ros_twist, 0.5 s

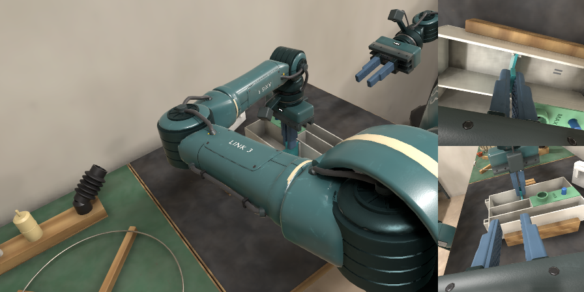R 439 -210 180, 0 95 -31, 100 0 0, 25. L 461 10 87, 1 0 -100, 100 4 1, 5. Base. Camera -76 436 640, 72 -32 -62, -51 -85 -15

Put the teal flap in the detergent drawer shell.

right_twist: {linear: {x: 0.000, y: 0.000, z: 0.000}, angular: {x: 0.00, y: 0.00, z: 0.00}}
right_gripper: {position: 0.025}
left_twist: {linear: {x: 0.001, y: 0.000, z: -0.030}, angular: {x: 0.00, y: 0.00, z: 0.00}}
left_gripper: {position: 0.000}
cmd_vel: {linear: {x: 0.000, y: 0.000}, angular: {z: 0.000}}
